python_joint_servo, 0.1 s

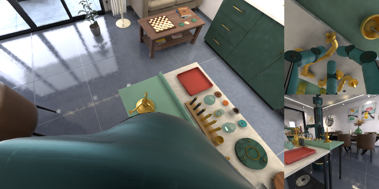R joints 94 -7 91 -28 -57 -132, 17 -294 823, 1 4 -100, 68 73 4, 23, tips 0 -20 153, 17 10 153, -17 10 153. Torso joints 825. Base. Camera 91 18 1700, 44 13 -89, 28 -96 0
arm.servo_j([1.641, -0.119, 1.590, -0.492, -0.991, -2.302])
arm.gripper.move(0.023)
arm.move_thumb(0.000, -0.020, 0.153)
arm.move_index(0.017, 0.010, 0.153)
arm.move_middle(-0.017, 0.010, 0.153)
torso.move(0.825)
base.move(0.000, 0.000, 0.000)

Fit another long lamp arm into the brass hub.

arm.servo_j([1.604, -0.098, 1.567, -0.559, -1.054, -2.164])
arm.move_middle(-0.018, 0.010, 0.153)
